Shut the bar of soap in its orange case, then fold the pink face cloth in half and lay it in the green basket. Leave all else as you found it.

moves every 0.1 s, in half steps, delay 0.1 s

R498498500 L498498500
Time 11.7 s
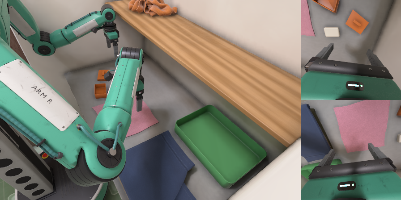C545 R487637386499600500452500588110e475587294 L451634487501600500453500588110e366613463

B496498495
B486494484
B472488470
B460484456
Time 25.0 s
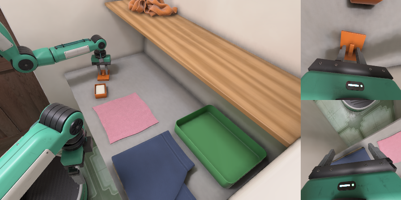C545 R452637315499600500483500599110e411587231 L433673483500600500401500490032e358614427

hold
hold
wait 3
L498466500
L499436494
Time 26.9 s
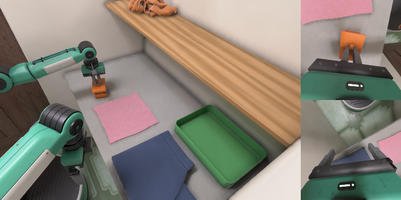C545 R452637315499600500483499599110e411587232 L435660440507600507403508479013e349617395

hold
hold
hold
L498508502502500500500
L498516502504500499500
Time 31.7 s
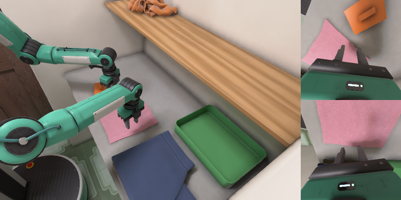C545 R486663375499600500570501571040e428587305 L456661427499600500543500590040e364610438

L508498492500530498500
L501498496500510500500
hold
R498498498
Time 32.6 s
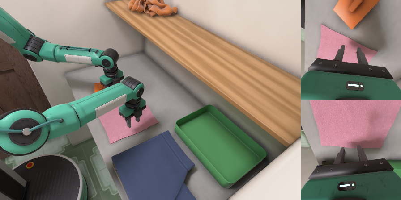C545 R487664377500600500573501568040e429585309 L459661424500600500569500573040e367608440

R495494495 L497496497
hold
hold
hold
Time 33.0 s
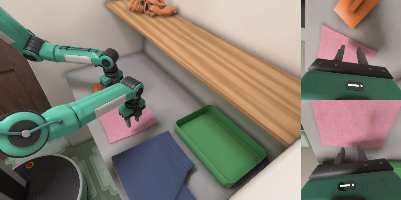C545 R487664377500600500573500568040e428585308 L459661424500600500569500573040e367608440

R499508496 L499510496
R499524494 L499530494
R498536492 L496544493
R498538492 L496546493
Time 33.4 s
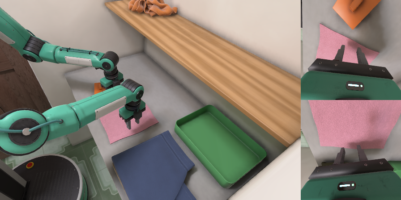C545 R487668376499600500573501568040e428585309 L459666423500600500569500573040e367608440

R498532492 L496540493
R499524494 L497532495
R497516497 L497520497
R497510497 L499510496
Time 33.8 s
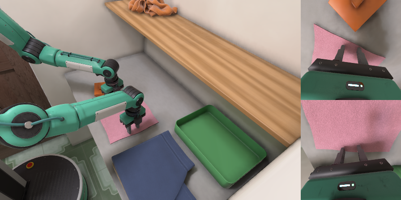C545 R487675375499600500573501568040e427585313 L459675423500600500569500573040e367609437

R497506497 L499504496
R497504497 L500504498
R497504497 L498504500
R498502498 L498504498
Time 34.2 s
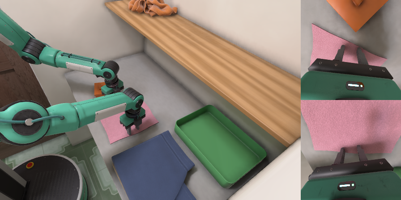C545 R487677375500600500573501568040e427585314 L459676422500600500569500573040e367609437

R498502498
R498504498
hold
hold
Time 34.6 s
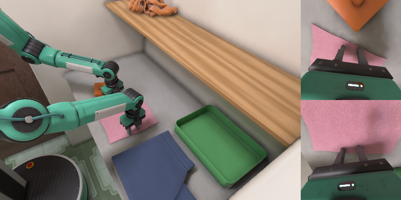C545 R487677375500600500573501568040e427584316 L459676422500600500569500573040e367609437

R498502498502500500496 L498504498500500500496
hold
R497504497500500500496 L498502498500500500496
hold
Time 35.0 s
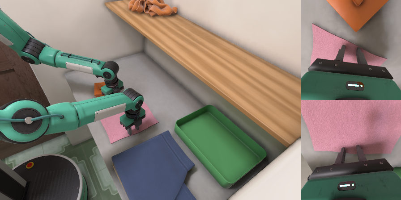C545 R487677375500600500573500568033e427584315 L459676422500600500569500573033e367609437

R495502497500500500496 L498504500500500500496
hold
R495504497500500500496 L498504498500500502496
hold
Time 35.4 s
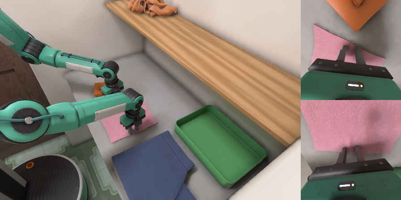C545 R487677375500600500573500568026e427584315 L459676422500600500569500573025e367609437

R497504497500500500496 L498502498500500500496
hold
R495504497500500500496 L496504499500500500496
hold
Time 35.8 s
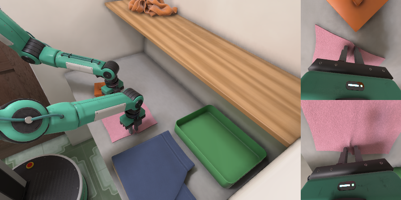C545 R487677376500600500573500569019e427584315 L459676422500600500569500573018e367609437

R497502495500500500496 L498504500500500500496
hold
R497504497500500502496 L496502499500500500496
hold
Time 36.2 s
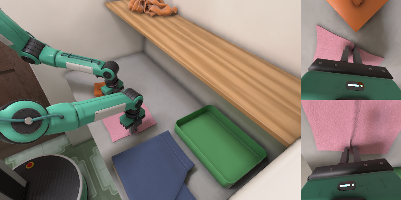C545 R487677375501600500573500569015e427584315 L459676422500600500569500573015e367609437

R497504497500500500497 L498504500500500502497
hold
R495504495500500500497 L496504499500500500497
hold
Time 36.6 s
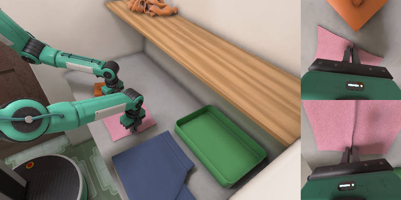C545 R487677376500600500573500569009e427584316 L459676422500600500569500573005e367609437

hold
hold
R497476495e512498479 L498476498
R497450495500500498500e518502453 L498446498502500500505
R499432494503500493497 L499426494505500493500
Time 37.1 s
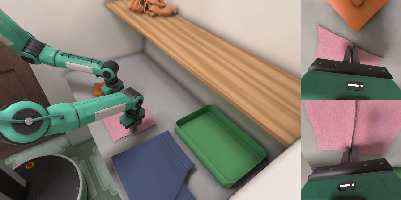C545 R487675376500600500573500569008e428584313 L459674422500600500569500573004e367609437

R496426491506502489500 L498420490505500487500
R495420489508502482500 L499416488508498480500
R497420488509500477500 L501418485511498475500
R500424484509500476500 L500422473510498473500
